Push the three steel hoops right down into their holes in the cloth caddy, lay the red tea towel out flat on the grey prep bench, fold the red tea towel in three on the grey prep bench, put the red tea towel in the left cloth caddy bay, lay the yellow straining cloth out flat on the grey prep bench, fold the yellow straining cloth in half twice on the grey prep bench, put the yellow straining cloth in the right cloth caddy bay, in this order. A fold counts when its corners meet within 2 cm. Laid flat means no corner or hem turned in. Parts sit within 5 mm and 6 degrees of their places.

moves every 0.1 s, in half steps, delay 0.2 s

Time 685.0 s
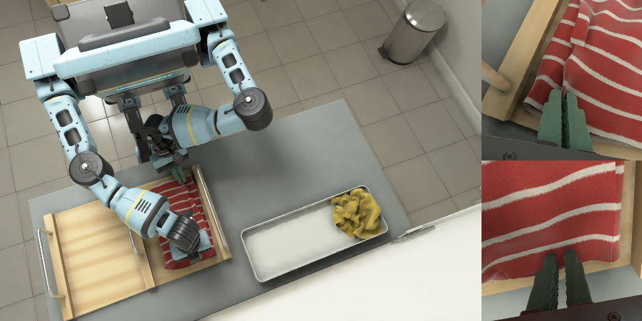C569 R482799278510598481593497536009e411745329 L467797340532581451414503449003e522728372

R503502499500500500506 L500500500
hold
hold
R498502499
R498502499500500500497 L500500500502500501497
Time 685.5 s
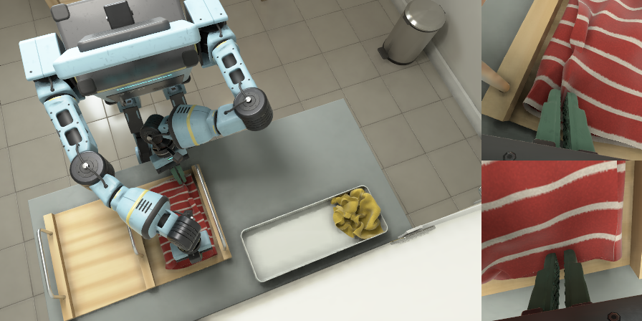C569 R482799278510598481593498536008e412745330 L467797340532581451414503449005e522728372

hold
R501502498500500500506
hold
R500502500500500500497
L501502498500500500504
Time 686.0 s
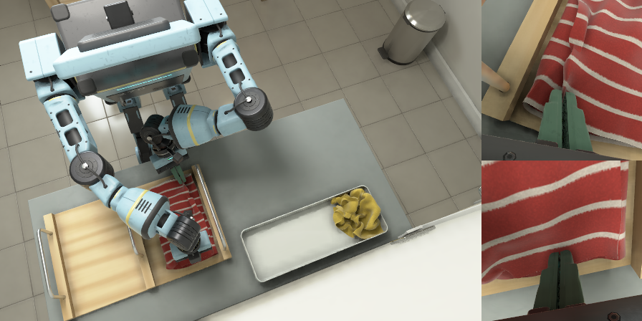C569 R482799278510598481593498536000e411745330 L467797340532581451414503449002e522728372

hold
hold
L500500500
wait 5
R499492497501500498500 L498492499
R497482497501500496500 L494482498503502503500
R497470497501500496500 L490470498506504507500
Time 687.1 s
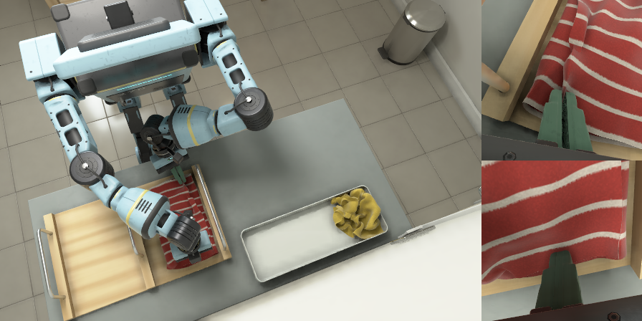C569 R482799278510598481593498536000e411745330 L467797340532581451414503449002e522728372

R494462498502500494500 L487464495508504507500
R491456496502500494500 L485460494507504509500
R485458494501500492500 L481460493506502513500e510480508
R483460494501500492500 L479460494506502513500
R480462490501500492500 L478464496506502513500
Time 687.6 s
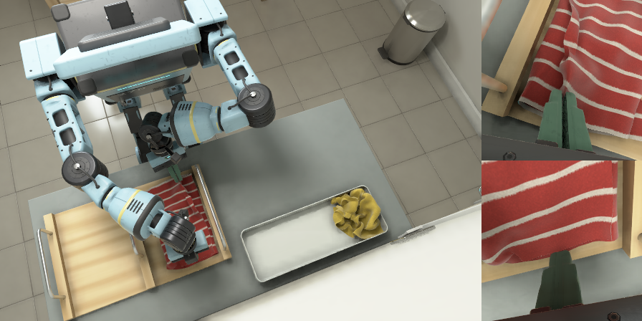C569 R480791277514598483593493536000e407741328 L464789339526585455412501452002e524724374

R485472494503500493500 L482474497507502511500
R491474496502500494500 L488478498503502508500
R494486498 L494486500
L498496499502500501500
L500500500
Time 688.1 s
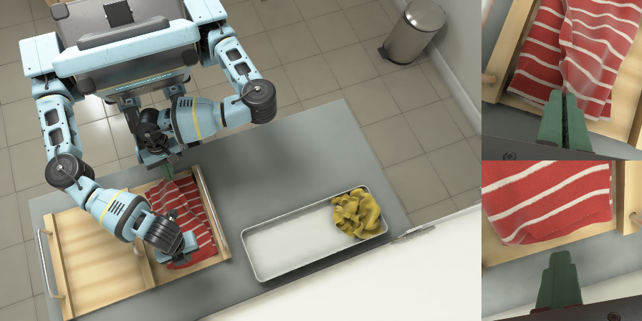C569 R477781276521596484592486536000e400737325 L459780338516590459412494453002e525721375

hold
hold
hold
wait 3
R505516508498500506514
R510532514496500511525
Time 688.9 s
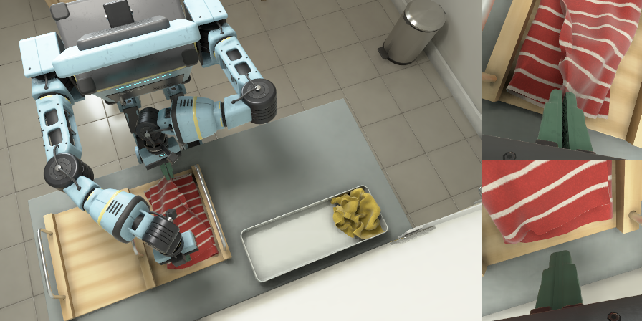C569 R476781276521596484592486536000e399737325 L459780338515590459412494453002e525721375

R511536515498500512500
R511532515498500512519
R510534514497500514500
R511536517495500513500
R508536512497500507500
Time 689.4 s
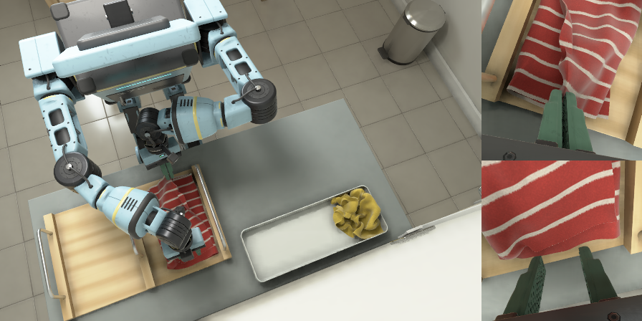C569 R478788279512598482593495536038e404739326 L459780338515590459412494453002e525721375

R506534507
R502530501 L500500500
R502524501
R500516500
R500508500
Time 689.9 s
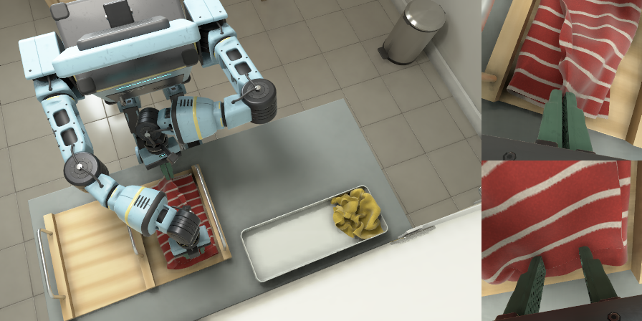C569 R480798281506598480593501536038e408743328 L459780338515590459412494453002e525721375

R501504498
hold
R496502499
R493502497
R488502493
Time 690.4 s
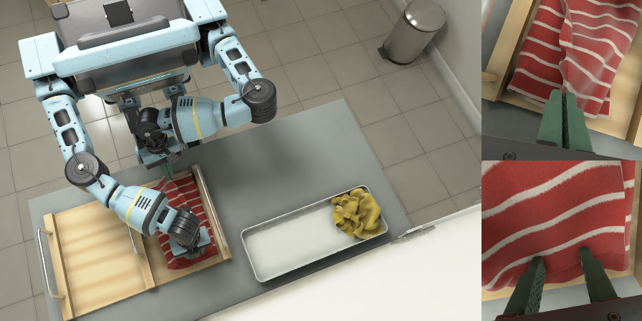C569 R480799281507598480593501536038e409744328 L459780338515590459412494453002e525721375

R482502491
R480502490
R481502488
R481502488
R480500490
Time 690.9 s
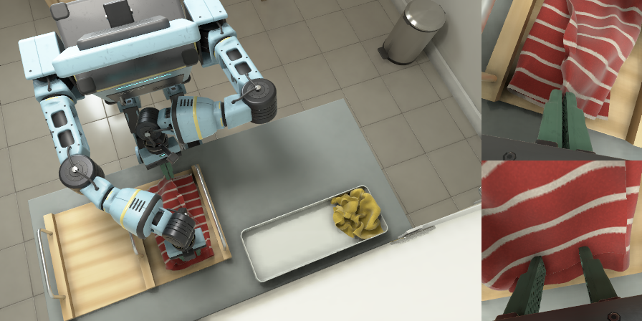C569 R477799280507598480593501536038e405744327 L459780338515590459412494453002e525721375

R482500491
R485500490
R489500494
R493500495
R497498497
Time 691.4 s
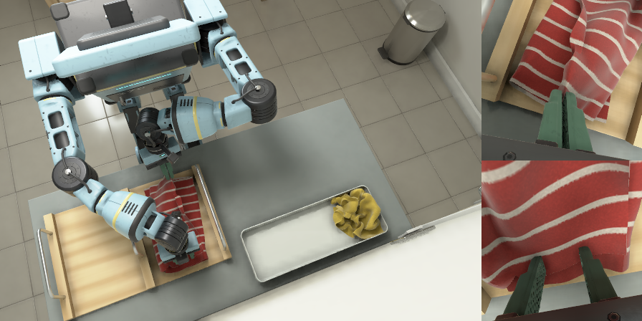C569 R472799277507598480593501536038e401744325 L459780338515590459412494453002e525721375

R499492497
R502484501
R505480504
R515476506
R524476509
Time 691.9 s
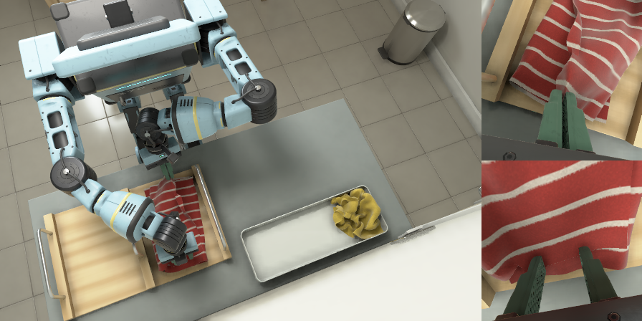C569 R472797277507598480593501536038e400743325 L459780338515590459412494453002e525721375

R532480512
R531486514
R520494510
hold
hold
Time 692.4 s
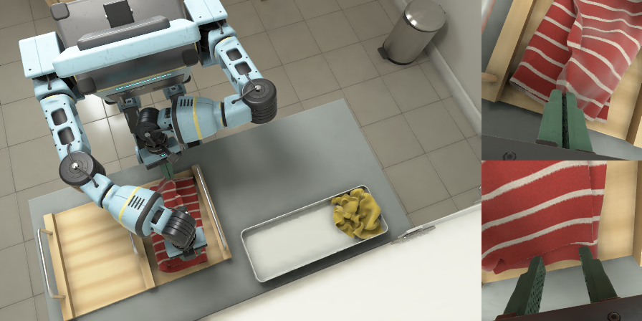C569 R479792280507598480593501536038e407740327 L459780338515590459412494453002e525721375

hold
R500500500
R503506503501494503500
R506516507502480505500
R508524507503478503500
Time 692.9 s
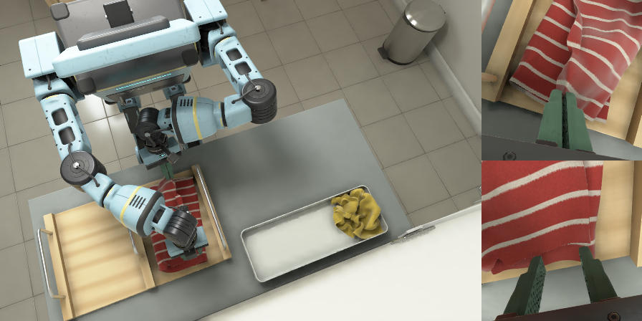C569 R479792280506598480593501537038e407740328 L459780338515590459412494453002e525721375

R505526504
R502522501500498500500
R500518500
R498514499
R498510499
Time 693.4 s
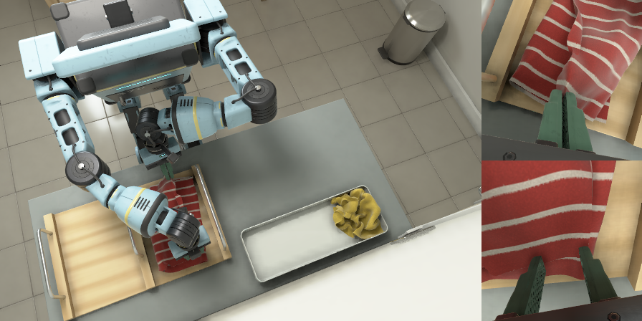C569 R480797281507598482588502547038e409743329 L459780338515590459412494453002e525721375

hold
hold
R500502500500500500495
hold
hold
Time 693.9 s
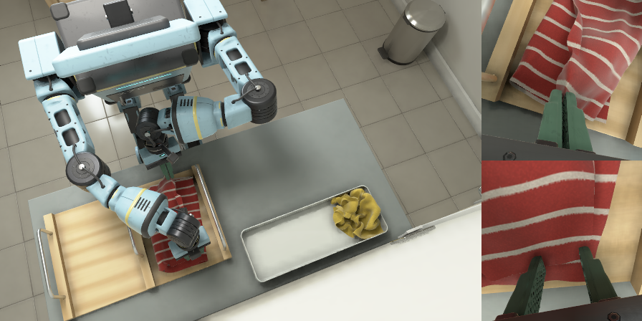C569 R480799281507598482588503547037e409744329 L459780338515590459412494453002e525721375

hold
R500502500500500500495
R497502501
hold
hold
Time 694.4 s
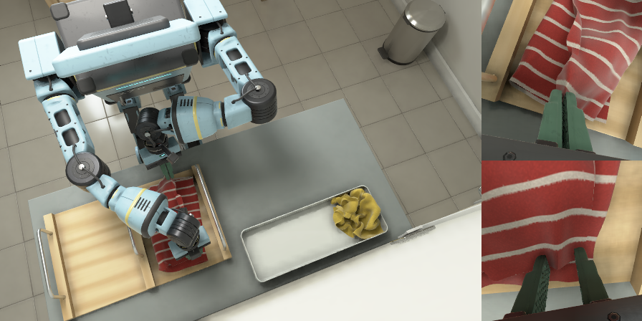C569 R480799281507598482588502547028e409744329 L459780338515590459412494453002e525721375

hold
R500504500500500500495
hold
hold
hold
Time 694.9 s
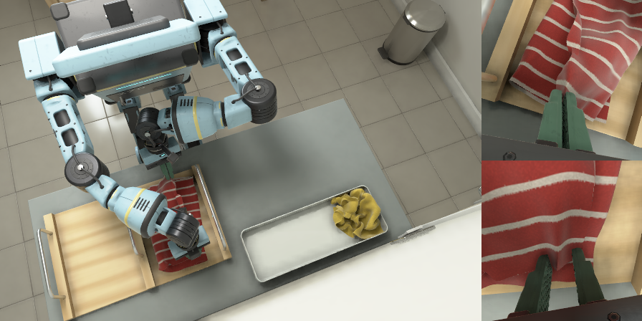C569 R480800281507598482588502547023e408744328 L459780338515590459412494453002e525721375

R500504500499500502494
R500502500
hold
hold
R500502500500500500495
hold
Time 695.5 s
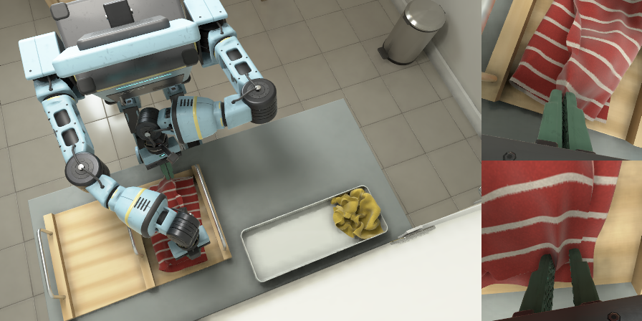C569 R480800281506598482588503547018e409744328 L459780338515590459412494453002e525721375

hold
hold
R500502500500500500496
hold
hold
hold
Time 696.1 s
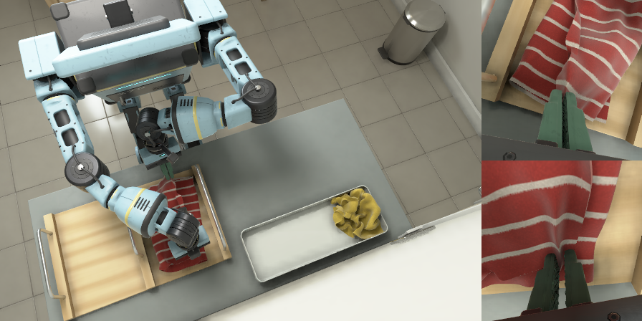C569 R479800281506598482589503546008e408744328 L459780338515590459412494453002e525721375

R500502500500500500497
hold
R500504500500498500504
hold
R500504500500500500497
hold
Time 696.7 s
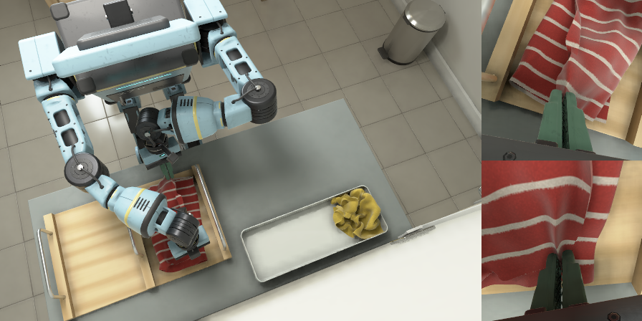C569 R479800281507598482588503547004e408744328 L459780338515590459412494453002e525721375

hold
hold
hold
R500504500500500500504
hold
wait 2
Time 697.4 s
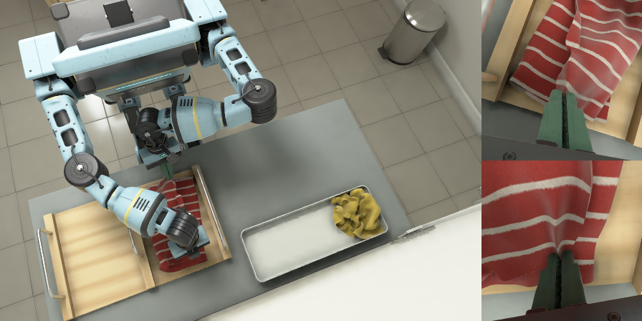C569 R479800281507598482588503547003e408744328 L459780338515590459412494453002e525721375

hold
R500496500
R501488498501500498500 L498498499499500502500
R501478496501502496500 L498498499499500504500
R501470496501502496500 L496498499500502504500
R500466496500502494500 L496496499500502504500
R498462495501502492500 L494496498502502507500
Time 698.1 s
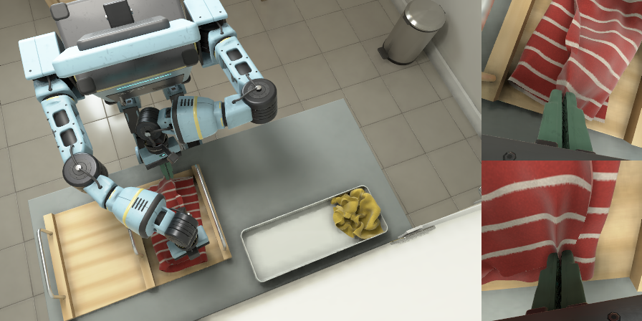C569 R479797281508598482589501546003e407743328 L459780338514590459412492453002e526721375

R494458493503504493500 L493494497502502507500
R492458493503504493500 L491490495502502507500
R489454489502504490500 L487484495501502509500
R488450487502504488500 L482480496500504511500
R485450488502504488500 L479476494500504511500
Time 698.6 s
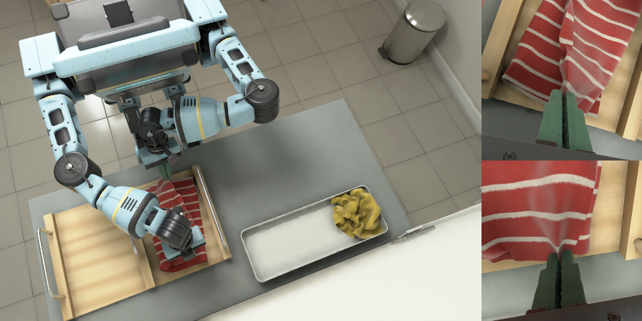C569 R478787279514598483590495544003e404739326 L457778337508591460412488455002e527722376

R483454487502504488500 L477474493502506511500
R480454486503506486500 L475470493502506511500
R477454487503506486500 L476468491502504511500
R477458487502504490500 L474466490500504511500e494488500
R477460487501504492500 L476466491500506511500
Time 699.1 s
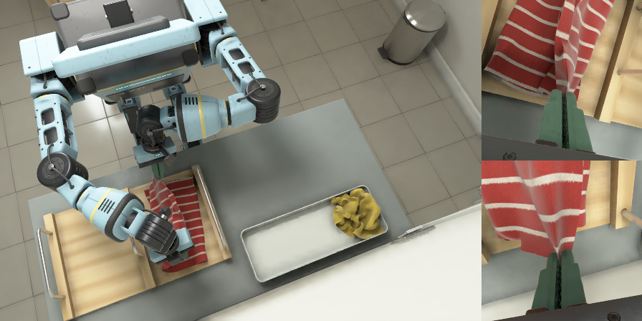C569 R475775276523596484590485540003e396734324 L452772336498592461411480458002e527722376

R477462487501504492500 L478468492503506510500
R477468487501504492500 L478472492503504510500
R479468488500502494500 L479470492500504511500
R481472493500502494500 L483474494501504509500
R487478495 L489480496
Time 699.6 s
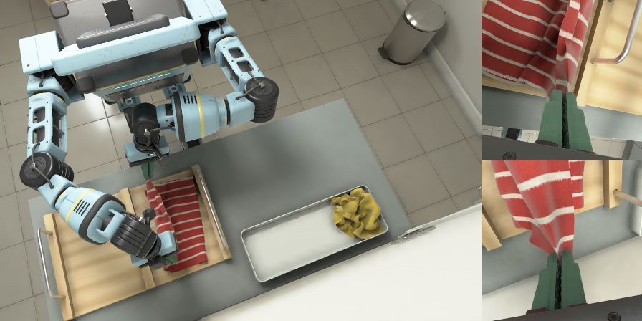C569 R468762272532593484590475536003e388730322 L445762333487592463412472462002e525720375

R489482496 L491486496
R493490497 L495494496499500502500
R498496499
L502500501
hold
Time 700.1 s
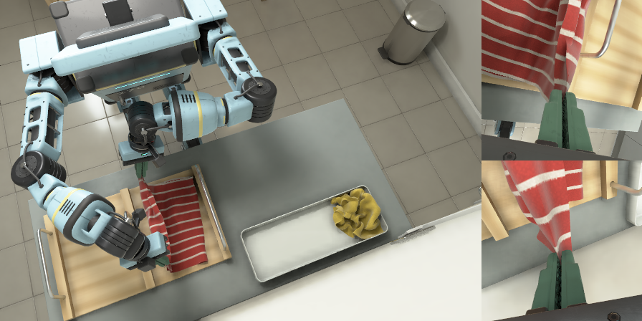C569 R464757271535592484590472535003e384728322 L441757332482591464413468463002e524719375

hold
hold
hold
hold
hold
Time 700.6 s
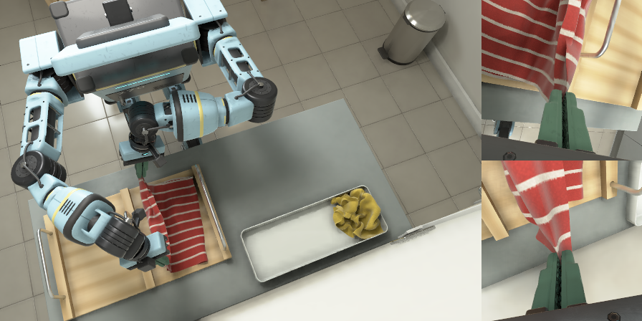C569 R464757271535592484590473535003e385728322 L442757332482591463413468463002e524719375

hold
R504494501499502497500 L506492502
R509486504 L511486504
R513478505500500496500 L514478508501502503500
R517476506500500496500 L516474508
R521472508498502493500 L517468506500502504500
R522466508497502492500 L521464506502502505500
R522462508497502492500 L524462509502502505500
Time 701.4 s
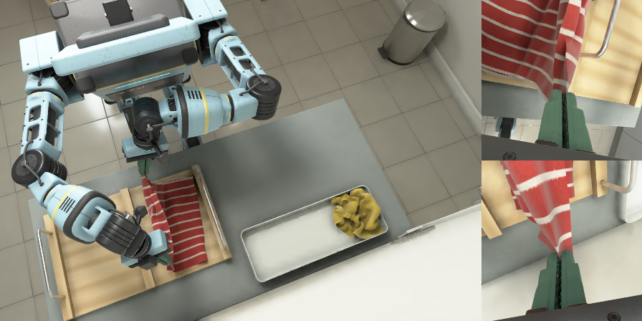C569 R467753272537591483589470534003e386726322 L444753333480591464413467464002e527718377

R524460509497502490500 L524460511500502504500
R525462507497502490500 L524460509500502504500
R525462507497502490500 L527460508502502505500
R526460510497502490500 L529460509502502505500
R526460510497502492500 L531460509500502504500
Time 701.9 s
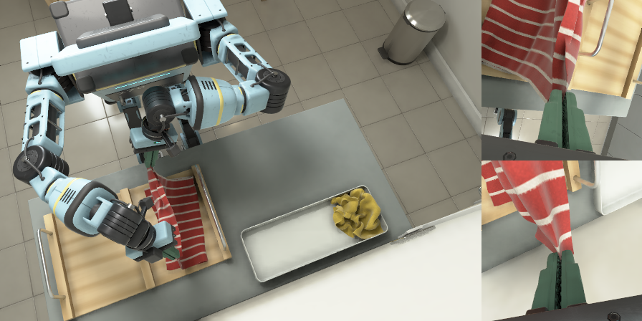C569 R473744274543588480587465534003e388722324 L450743335476591465414463465002e533716381

R527458512497504492500 L531462509500504504500e524488522
R527458512497504490500 L530462511502504505500
R526460510497502490500 L526462510502502505500
R523468507497502492500 L524466509500502504500
R519466505495504492500 L522466508500502506500
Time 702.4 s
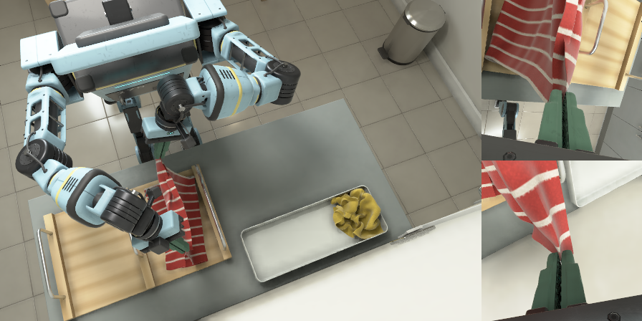C569 R480731277550583476585458532003e392717326 L459731338470590467415459467002e539713386

R519472507497504490500 L520472510
R516478508 L515478510501502503500
R511482504 L512484507
R506490502 L507492503
hold
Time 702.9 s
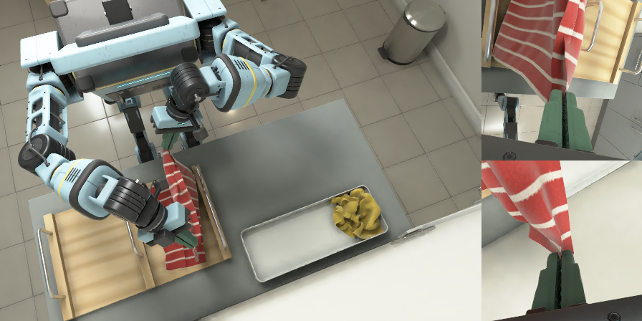C569 R486723279555579473582453531003e395714328 L465723341466589468416456468002e543712390

hold
hold
hold
hold
hold
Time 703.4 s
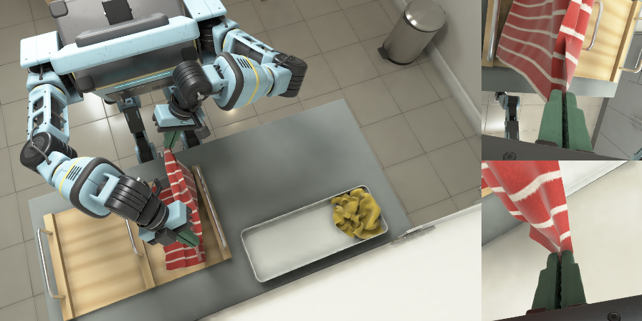C569 R487722279555579473582453531003e396713328 L466722341466589469416456468002e543712390

hold
hold
hold
hold
hold
hold
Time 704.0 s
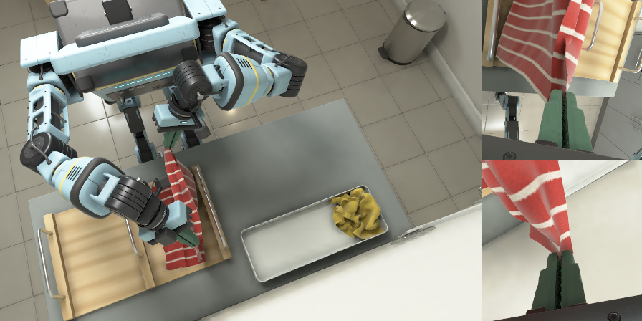C569 R487722279555579473582453531003e396713328 L466722341466589469416456468002e543712390

hold
R493494497 L491494496
R483486494498500499500 L481488493499500502500
R476480491 L474482490
R472478489 L470478489501500503500
R468474488498502499500 L466476489500500504500
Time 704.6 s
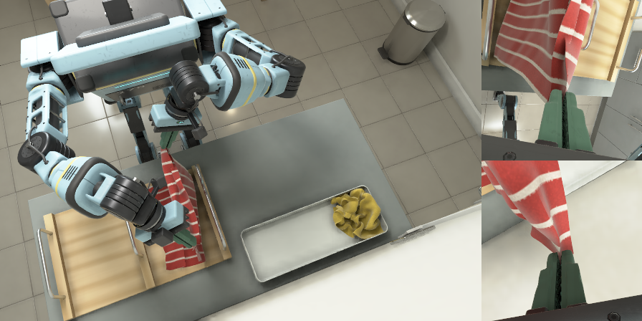C569 R485721278555578472582453532003e395713328 L464721340465588469416456468002e541711389

R464472487 L460472487
R459468484498502499500 L457468484499502504500
R457466484498500499500 L451468482500502504500
R457468484496500499500 L454468480500500506500
R461470485 L458468482
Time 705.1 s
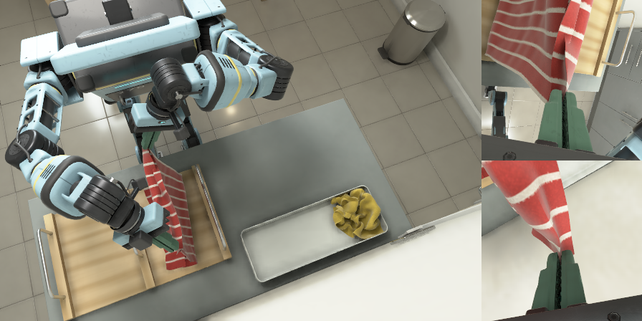C569 R474712275556578470582453531003e390710328 L453713336462587469417453469002e532706385

R466472487498502499500 L463472486499500504500e462478494
R474476490498502499500 L466476489499502504500
R479482492 L474480490
R483484494 L480484490499500502500
L489494494
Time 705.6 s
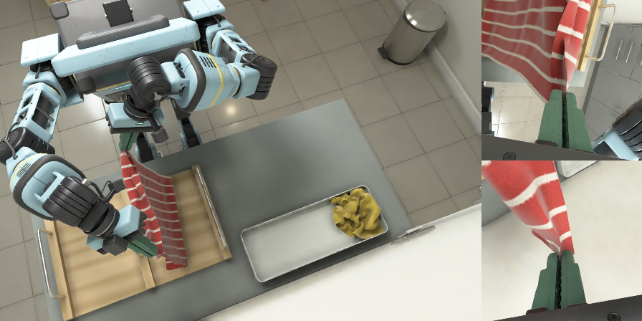C569 R465705271556576468582453532003e385707328 L442705332459586469419450469002e521701381

hold
R500500500
hold
hold
R500500500
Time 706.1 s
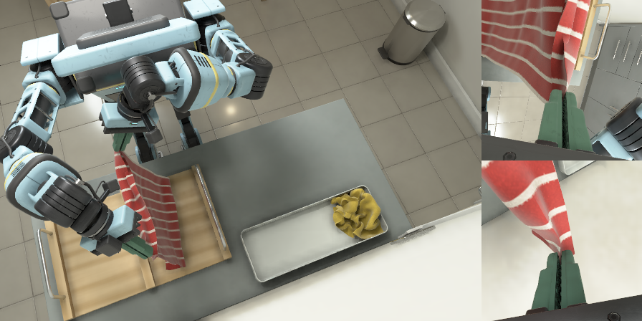C569 R464704270556577468582453532003e384706328 L440704331459586469419450469002e518700381

R500496500 L502498501
R498482499498500499500e499484504 L501486503e500484504
R497462501e498464510 L500466506498500499500e498464510
R496444505498500499500e503446516 L497450507e496448516
R498440506498500499500e509440521 L498444506e492444516
